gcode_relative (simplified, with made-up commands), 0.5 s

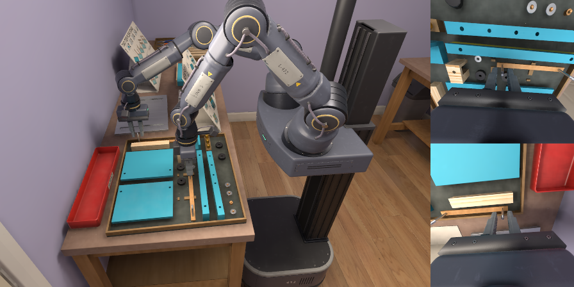R 658 -78 61, 0 0 -100, 100 2 0, 22. L 455 147 61, -1 0 -100, -2 100 0, 22. Base. Camera 430 837 713, -7 -78 -62, -100 9 0

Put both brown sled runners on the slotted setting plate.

T1 G91 G1 X0.1 Y0.0 Z-10.4 A0.4 B-0.1 C0.0 S22.5
T2 G91 G1 X0.0 Y0.4 Z-10.6
